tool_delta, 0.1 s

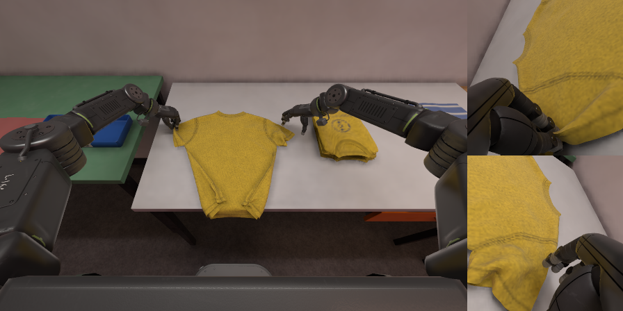R 231 512 497, 0 100 0, -77 0 63, 72, tips 14 -2 105, 18 82 107, 4 84 105, -10 74 102, -23 73 92. L -240 543 524, 0 100 1, -88 1 -48, 0, tips 14 -33 106, 18 -44 106, 3 -40 105, -11 -39 102, -23 -40 92. Base. Head 0 54. Camera 1383, 0 82 58, 100 0 0

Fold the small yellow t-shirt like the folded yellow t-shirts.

R500500500500500500481t499512500i500494499m500488500r500495500l499498500 L503492479502497502500t507452465i496530483m502512492r500500500l500500500 B500500500
